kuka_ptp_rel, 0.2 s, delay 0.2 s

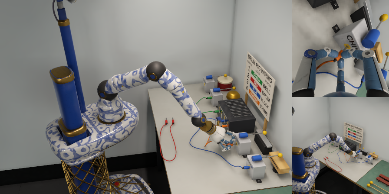R joints 59 54 8 94 -67 -15 101, 513 -473 47, 62 -30 -73, -5 -94 34, 11, tips 0 -15 133, 10 6 132, -12 9 133. Torso joints 536. Base. Camera -485 -1413 1188, 41 75 -53, 86 -51 -6

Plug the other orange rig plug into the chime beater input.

GRIP(12.9)
SET_thumb({thumb_x 0.0, thumb_y -2.7, thumb_z 1.1})
SET_middle({middle_x -1.6, middle_y 1.5, middle_z 0.5})
